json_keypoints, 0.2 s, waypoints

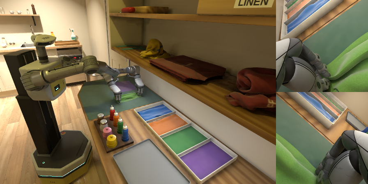R 611 26 14, 9 -11 -99, 63 -76 14, 0, tips 22 47 87, 18 52 135, 7 47 80, -11 44 71. L 778 167 18, -3 5 -100, -53 84 6, 0, tips 18 -44 133, 25 -58 135, 7 -57 134, -11 -46 60. Base. Camera 796 -1111 699, -2 89 -46, 100 3 2
{"right": {"points": [600.5, 39.0, 133.3, 604.6, 34.0, 13.1, 617.2, 18.8, 15.8], "thumb": [22.4, 47.3, 86.8], "index": [18.5, 52.1, 134.7], "middle": [6.5, 46.9, 80.5], "ring": [-10.6, 43.6, 71.2]}, "left": {"points": [781.9, 162.0, 137.6, 772.5, 175.9, 18.4, 783.2, 159.1, 17.3], "thumb": [17.6, -44.3, 132.7], "index": [25.4, -58.1, 134.8], "middle": [6.9, -57.2, 133.9], "ring": [-10.8, -46.2, 60.2]}, "base": [0.0, 0.0, 0.000]}

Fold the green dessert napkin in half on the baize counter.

{"right": {"points": [602.5, 36.0, 131.3, 606.4, 30.9, 11.1, 619.1, 15.6, 13.8], "thumb": [22.9, 47.8, 87.0], "index": [16.9, 57.5, 136.1], "middle": [6.6, 46.8, 80.8], "ring": [-10.6, 43.2, 71.2]}, "left": {"points": [784.0, 158.6, 136.3, 764.5, 188.7, 18.2, 795.3, 140.0, 14.8], "thumb": [13.7, -19.3, 134.7], "index": [26.4, -83.1, 135.8], "middle": [6.9, -83.2, 135.9], "ring": [-10.8, -44.2, 68.2]}}
